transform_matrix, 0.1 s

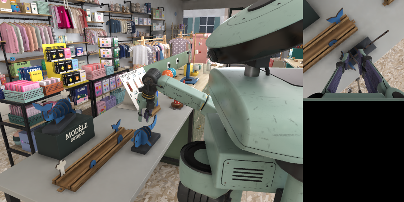R 469 -502 169, 23 -33 -92, -82 -57 0, 24. Base. Camera 305 430 586, 12 -94 -33, -99 -13 -1
matrix: 0.520 -0.824 0.225 0.469 -0.753 -0.567 -0.334 -0.502 0.403 0.004 -0.915 0.169; gripper: 0.024
base: 0.000 0.000 0.000

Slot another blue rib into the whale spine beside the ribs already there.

matrix: 0.389 -0.906 0.168 0.486 -0.828 -0.424 -0.367 -0.498 0.403 0.004 -0.915 0.165
